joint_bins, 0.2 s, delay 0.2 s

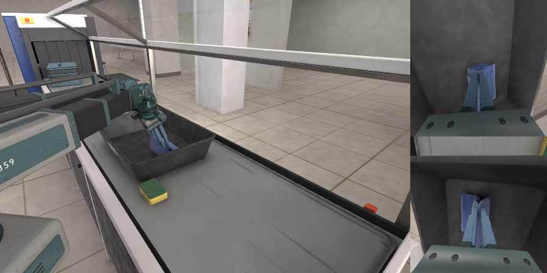R joints 10 99 98 -11 -75 -53, 693 -325 97, 22 -23 -95, -67 67 -32, 8. L joints -26 183 185 6 -72 -109, 794 -227 97, 23 -23 -95, 67 -66 32, 4. Torso joints 584. Camera -138 -611 529, 90 13 -42, 13 -99 -1

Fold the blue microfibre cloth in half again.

128 128 128 128 128 128 20 128 128 128 128 128 128 13 128
